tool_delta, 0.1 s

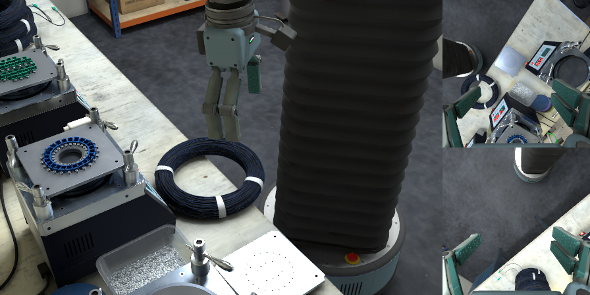R -140 476 1628, 0 100 0, -20 0 -98, 120. L 23 464 650, 10 99 -7, -36 -3 -93, 120. Camera 852, -1 63 78, 100 1 0

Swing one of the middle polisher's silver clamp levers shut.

R500500500 L503502531490519538500
